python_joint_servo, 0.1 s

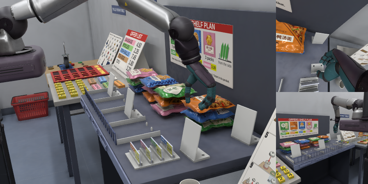R joints 15 72 -44 61 59 50 -36, 586 -354 161, -31 18 -93, 82 -44 -36, 27, tips 15 25 124, 21 67 125, 4 68 125, -12 70 122, -28 72 109. Torso joints 889. Base. Camera 124 -1280 527, 27 92 -30, 95 -31 -8
arm.servo_j([0.266, 1.257, -0.774, 1.062, 1.028, 0.879, -0.620])
arm.gripper.move(0.027)
arm.move_thumb(0.015, 0.025, 0.124)
arm.move_index(0.021, 0.067, 0.125)
arm.move_middle(0.004, 0.068, 0.125)
arm.move_ring(-0.012, 0.070, 0.122)
arm.move_little(-0.028, 0.072, 0.109)
torso.move(0.889)
base.move(0.000, 0.000, 0.000)

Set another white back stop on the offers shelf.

arm.servo_j([0.371, 1.213, -0.636, 1.094, 1.063, 0.832, -1.057])
arm.gripper.move(0.030)
arm.move_thumb(0.015, 0.024, 0.125)
arm.move_index(0.021, 0.070, 0.126)
arm.move_middle(0.004, 0.069, 0.125)
arm.move_little(-0.028, 0.073, 0.109)
